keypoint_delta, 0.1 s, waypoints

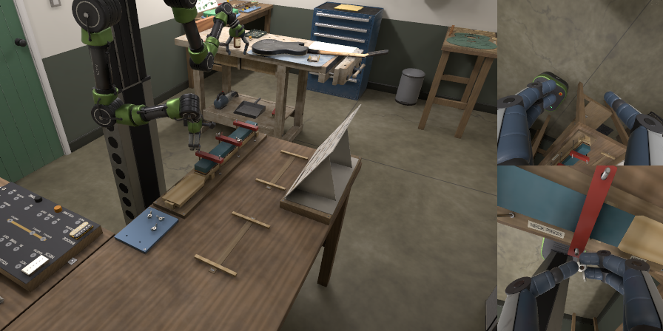R -205 801 1281, -1 100 0, -7 0 -100, 3, tips 0 -11 129, 12 8 130, -12 12 131. L -56 640 2073, 0 100 0, 100 0 2, 71, tips 0 45 145, 12 -43 146, -12 -44 146. Base. Camera 1787, 1 57 82, 100 -2 0

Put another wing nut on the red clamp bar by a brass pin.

R507501504499501496500501505t500503498i500499500m500494496 L500500500505500499496500501t500501499i500500500m500500500 B499500500
